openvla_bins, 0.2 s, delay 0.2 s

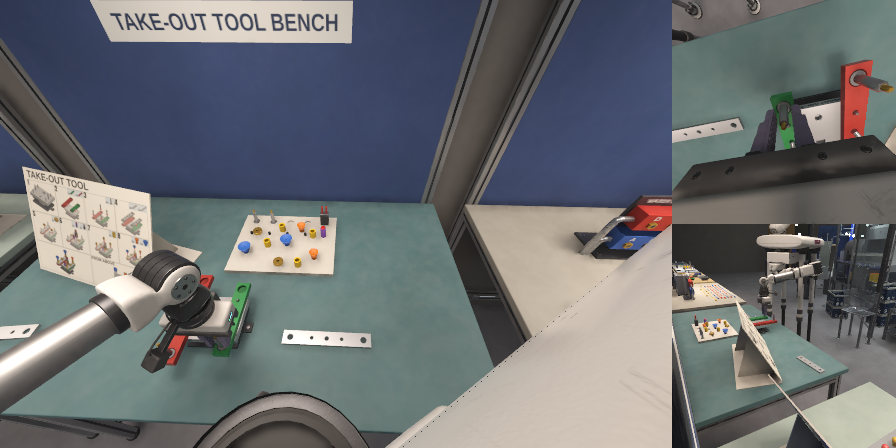R -241 237 518, 0 72 69, -100 -2 2, 22. Base. Camera 628, 0 -72 -70

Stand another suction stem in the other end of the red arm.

128 119 119 128 128 128 52 128 128 128
